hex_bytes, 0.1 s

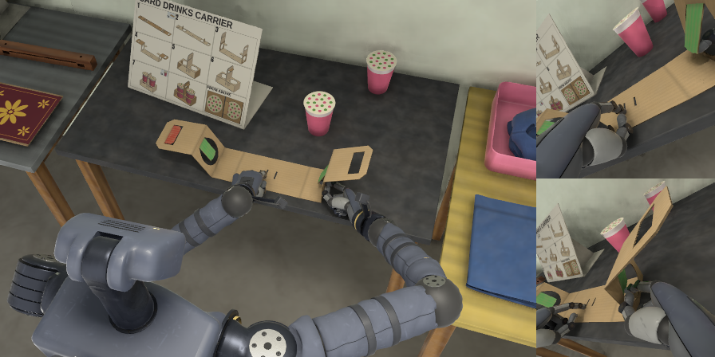R 74 1271 849, -88 40 23, 31 15 94, 0, tips 33 78 94, 29 110 121, 5 40 64, -10 37 59, -22 37 54. L -90 1306 894, 2 99 17, -13 17 -98, 0, tips 33 -78 94, 29 -111 121, 5 -40 64, -10 -38 59, -22 -38 55. Base. Camera 2104, -4 81 59, 100 4 0

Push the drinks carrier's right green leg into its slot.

8567E680A83C80E837FFF8008008008017EC804800800800800800800800800800800800800800800800FFF800800800800800800800800800800800800800800800800800800
